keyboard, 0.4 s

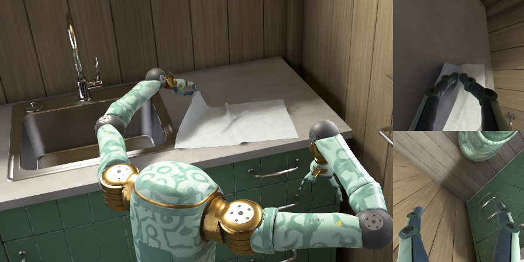R 246 870 1094, 0 100 0, -86 0 51, 83, tips 0 -50 96, 0 49 97. L -71 858 1666, 64 56 52, 67 -74 -3, 0, tips 0 6 98, 0 -4 99. Camera 1856, -4 52 85, 100 7 0

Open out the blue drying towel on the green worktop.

L> a24 f21 w11 k9 q9 l10
